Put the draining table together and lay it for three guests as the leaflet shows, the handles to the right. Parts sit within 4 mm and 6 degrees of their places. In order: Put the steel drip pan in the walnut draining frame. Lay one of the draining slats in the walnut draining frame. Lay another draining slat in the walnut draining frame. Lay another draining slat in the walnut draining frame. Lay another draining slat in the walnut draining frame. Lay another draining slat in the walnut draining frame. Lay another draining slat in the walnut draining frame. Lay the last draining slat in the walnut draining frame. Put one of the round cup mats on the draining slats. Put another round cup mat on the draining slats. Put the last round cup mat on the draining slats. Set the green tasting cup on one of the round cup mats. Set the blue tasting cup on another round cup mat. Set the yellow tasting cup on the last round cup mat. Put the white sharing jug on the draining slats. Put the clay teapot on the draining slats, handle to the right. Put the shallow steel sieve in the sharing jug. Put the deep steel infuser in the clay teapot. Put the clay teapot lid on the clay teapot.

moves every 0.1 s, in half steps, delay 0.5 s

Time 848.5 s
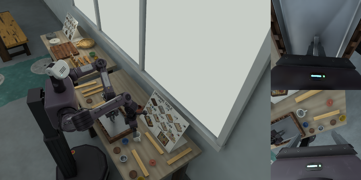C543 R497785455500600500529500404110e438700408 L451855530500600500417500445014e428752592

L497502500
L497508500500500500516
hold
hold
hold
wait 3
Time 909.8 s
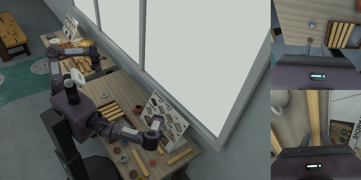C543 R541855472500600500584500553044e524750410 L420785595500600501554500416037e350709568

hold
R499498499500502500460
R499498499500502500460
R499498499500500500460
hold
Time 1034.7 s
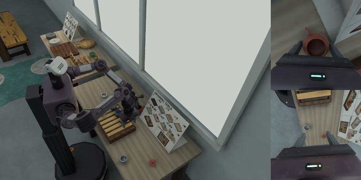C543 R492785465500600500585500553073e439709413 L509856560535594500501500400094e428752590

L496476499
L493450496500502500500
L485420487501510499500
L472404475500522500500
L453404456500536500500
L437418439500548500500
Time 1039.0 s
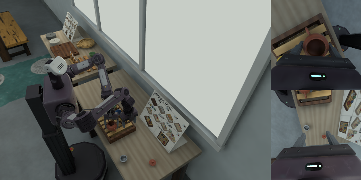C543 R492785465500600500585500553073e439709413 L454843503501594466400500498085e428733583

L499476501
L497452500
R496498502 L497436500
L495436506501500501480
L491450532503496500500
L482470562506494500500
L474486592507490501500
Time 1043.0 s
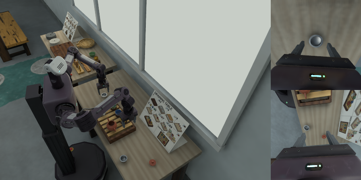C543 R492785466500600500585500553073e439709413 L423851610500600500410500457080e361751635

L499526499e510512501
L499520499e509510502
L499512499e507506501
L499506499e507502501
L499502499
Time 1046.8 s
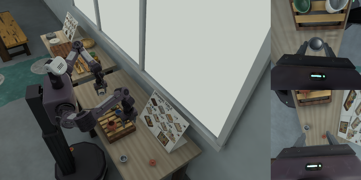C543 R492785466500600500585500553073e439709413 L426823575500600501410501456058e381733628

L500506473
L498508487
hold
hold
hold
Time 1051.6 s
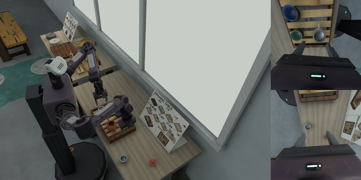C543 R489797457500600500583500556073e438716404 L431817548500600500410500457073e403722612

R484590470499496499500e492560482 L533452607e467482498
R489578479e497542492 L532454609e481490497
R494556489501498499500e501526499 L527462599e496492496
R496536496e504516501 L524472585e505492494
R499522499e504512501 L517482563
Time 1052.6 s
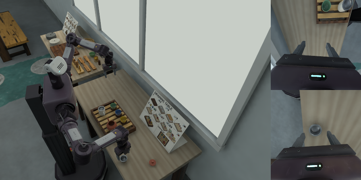C543 R481844439500600500576500565078e433748389 L447786600500600499410500457073e374709619

hold
R497508500
R496518499497500500500
R497524497e510510504
R499524499
R497520500
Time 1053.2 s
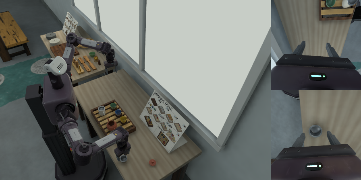C543 R481846439500600501576499565078e433749389 L448785605500600500410500457073e375709618

R499512501
R497506500 L497500500
R497502500
hold
hold
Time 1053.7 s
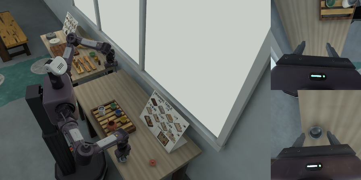C543 R481851439500600499576500565078e435751390 L448785606500600500410500457073e375709618

R497498500500500500473
hold
hold
hold
hold
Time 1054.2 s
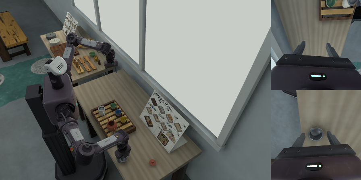C543 R481854439500600499576500565078e436752390 L448785605500600500410500457073e375709618

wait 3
R499498499501500499493
R499494499501500499504
R499478501500500500500
R496456504
R494428510
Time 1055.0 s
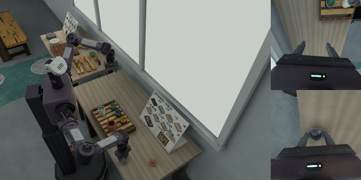C543 R481854439500600499576500565056e436752390 L448785605500600500410500457073e375709618

R490408520
R484404536
R478410552e521466516
R470424570e533452526
R463440584e542448537
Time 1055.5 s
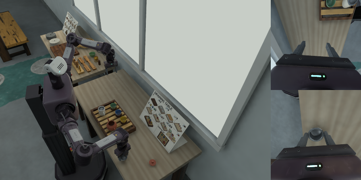C543 R480847439500600500576500565056e434751389 L449785605500600500410500457073e375709618

R457460593e550442552
R456474600e554434566
R455488605e554434577
R454496603e555452586
R455500605e554468590
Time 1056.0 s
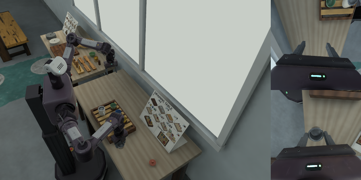C543 R475824453501600500576500565056e436744391 L448785605500600500410500457073e375709618

R455502605e551478596
R460504593e542488591
R465506576e530492578
R475506555
R484506536
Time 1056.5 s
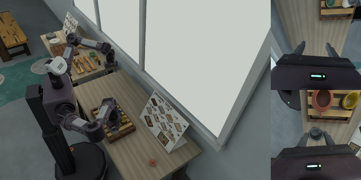C543 R463819481500600499576500565056e449728409 L448785606500600500410500457073e375709618

R490506520
R495504509
R496502502
hold
hold
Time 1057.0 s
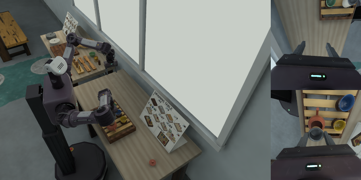C543 R454820502500600499576500565056e459724432 L448785606500600500410500457073e375709618

hold
hold
hold
R501500496
hold
R498500496
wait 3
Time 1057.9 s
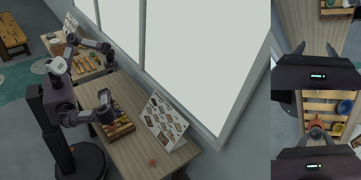C543 R453821504500600500576500565056e460725436 L448785606500600500410500457073e375709618

R499502499
R499506499
R499510499
R499510499
R497510497
R497510497
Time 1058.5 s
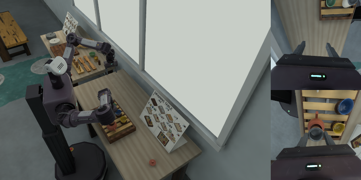C543 R454822504500600500576500565056e460725435 L448785606500600500410500457073e375709618

R499510499
R499510499
R499510499
R499510499
R500510497
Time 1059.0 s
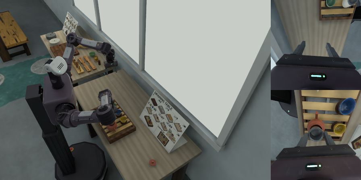C543 R454824504500600500576500565056e461726436 L448785606500600500410500457073e375709618

R500510497
R497510497
R497510497
R499510499
R499510499
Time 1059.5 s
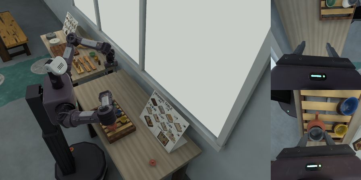C543 R453827504500600500576500565056e462728437 L448785606500600500410500457073e375709618

R499510499
R499508499
R499504499
R497502497
hold
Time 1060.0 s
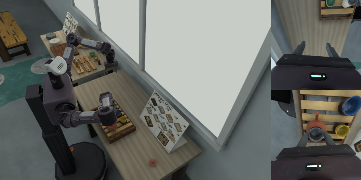C543 R453830503500600500576500565056e463730438 L448785606500600500410500457073e375709618

hold
R499500499500500500500
hold
hold
hold
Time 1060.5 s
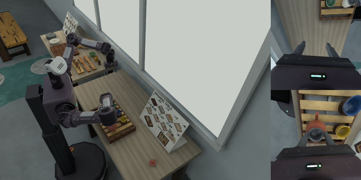C543 R454832504501600500576500565056e463731438 L448785606500600500410500457073e375709618

hold
hold
hold
hold
R499498499500500500515
R499500499500500500514
R499500499
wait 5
R501488496
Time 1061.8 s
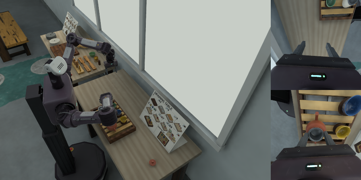C543 R454832504501600500576500565056e463731438 L448785606500600500410500457073e375709618

R508476488
R531478468
R556484448
R574492432
R582496426501500501468e475502438
R585498423
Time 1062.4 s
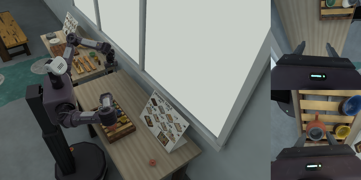C543 R454831504501600500576500565070e463730438 L448785606500600500410500457073e375709618

R586498424
R585500423499500499500
R585500423
R586500424e494502489
R586502424
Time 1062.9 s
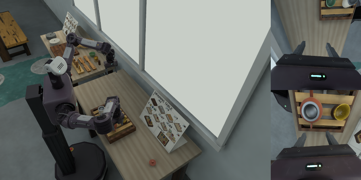C543 R470828490500600500576500565070e458730422 L448785606500600500410500457073e375709618

R586506424
R583510424e513522509
R583514427
R583522427e526528528
R581530430e532536539
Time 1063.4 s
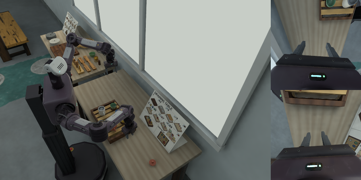C543 R494828468500600500576500565038e453732412 L448785606500600500410500457073e375709618

R575538433e535550547
R562548445e534556555
R543554461e528554549
R524548479e519550539
R509536492e513540528
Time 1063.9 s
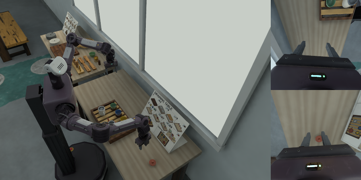C543 R519832448500600500576500565038e456737415 L448785605500600500410500457073e375709618

R500524500
R497512500
hold
hold
R496498502
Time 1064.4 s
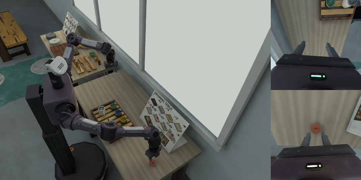C543 R534844435500600500576500565038e463750426 L449785605500600500410500457073e375709618

hold
hold
R497498500
hold
R494500500
R494510500
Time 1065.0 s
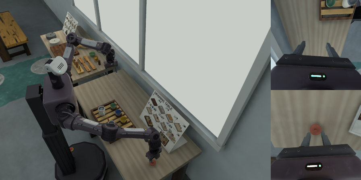C543 R535849434500600500576500565038e464753427 L448785605500600500410500457073e375709618

R494520500
R495526503
R495528503
R496522502
R496514499
R496506499
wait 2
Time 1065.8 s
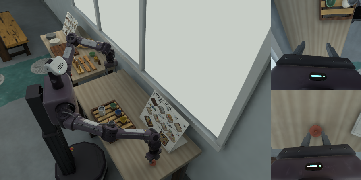C543 R534853434500600500576500565038e464755428 L448785605500600500410500457073e375709618

R497498500500500500462
hold
hold
R494498500
hold
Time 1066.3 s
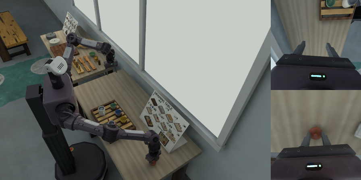C543 R534857434500600500576500565038e464758429 L448785605500600500410500457073e375709618

hold
hold
hold
hold
hold
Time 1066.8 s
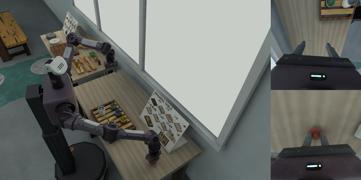C543 R534857434500600500576500565022e464758429 L449785605500600500410500457073e375709618

hold
hold
R495496503
hold
R493496502
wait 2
R492476503
R485452511
R465430528
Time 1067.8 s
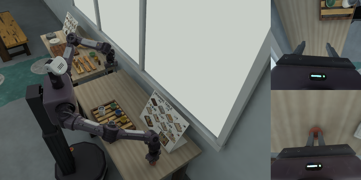C543 R534857435500600500576500565014e464758429 L448785605500600500410500457073e375709618

R442422545
R426428560
R416442570e478468467
R411454576e482476476
R410462578e488472489
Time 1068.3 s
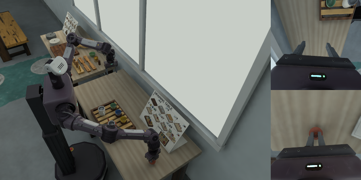C543 R533854435500600500576500565014e463754425 L449785605500600500410500457073e375709618

R408468579e493474496
R406472579e499474507
R404476578e504470517
R403478580
R404482581e515474535
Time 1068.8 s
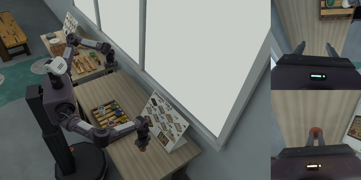C543 R513835452501600500576499565014e455744411 L448785605500600500410500457073e375709618

R406484579e518468548
R406486579e522476554
R406488579e525486559
R412490572e524486564
R423492563e517474568
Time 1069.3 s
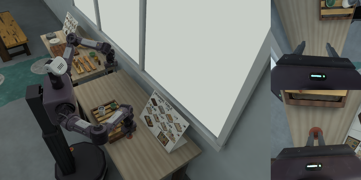C543 R491828471501600500576499565014e454736412 L448785606500600500410500457073e375709618

R442496547e511474557
R461496532e507486541
R476498518
R486498506
R493498502
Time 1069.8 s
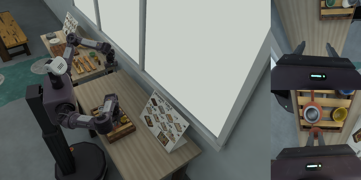C543 R463824495501600500576500565014e459730426 L448785606500600500410500457073e375709618

hold
hold
hold
hold
R500500497
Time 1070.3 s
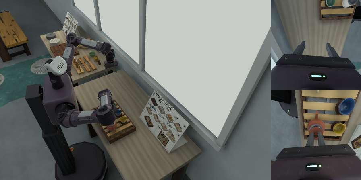C543 R453823504500600500576500565014e461726435 L448785606500600500410500457073e375709618

R501500496
R501500496
hold
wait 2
R499502499
R500504500
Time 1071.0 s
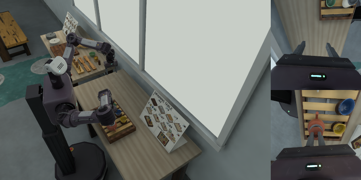C543 R453823504500600500576500565014e461726435 L448785606500600500410500457073e375709618

R500508500
R499510499
R497510497
R497510497
R499510499
R499510499
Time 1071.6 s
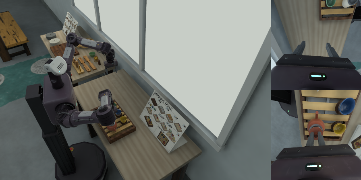C543 R454824503500600500576500565014e461726435 L448785606500600500410500457073e375709618

R499510499
R499510499
R499508499
R500504497
hold
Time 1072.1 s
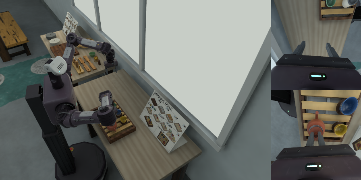C543 R454827504500600500576500565014e462728436 L448785606500600500410500457073e375709618

hold
hold
R497498497500500500517
hold
hold
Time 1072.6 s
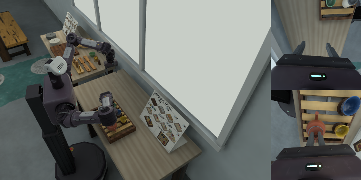C543 R454830504500600500576500565014e463730437 L448785606500600500410500457073e375709618

hold
R499500499
hold
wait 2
R499482499
R500460497
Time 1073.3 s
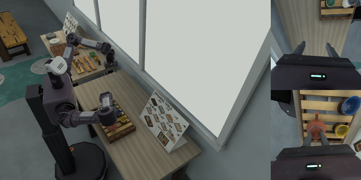C543 R454829503500600500576500565031e463730437 L448785606500600500410500457073e375709618

R499436492
R502418483500498500539e471454469
R505410470e457438462
R509414460e446436455
R511432454e449452452
R513452452e462478456
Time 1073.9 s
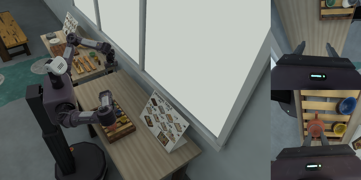C543 R454824503500600500576500565031e462728436 L448785606500600500410500457073e375709618

R510472461e478496467
R508486473
hold
R498498496
hold
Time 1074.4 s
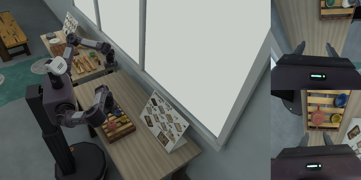C543 R457802494500600500575500566056e450713423 L448785606500600500410500457073e375709618

hold
hold
hold
hold
hold
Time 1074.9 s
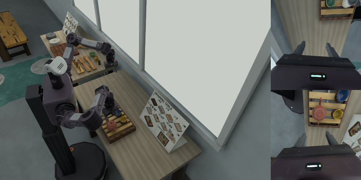C543 R458800489500600500575500566070e446713417 L448785606500600500410500457073e375709618

hold
hold
hold
hold
hold
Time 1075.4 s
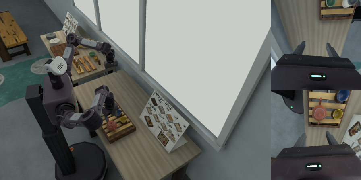C543 R458800489500600500575500566070e446713417 L448785606500600500410500457073e375709618

hold
hold
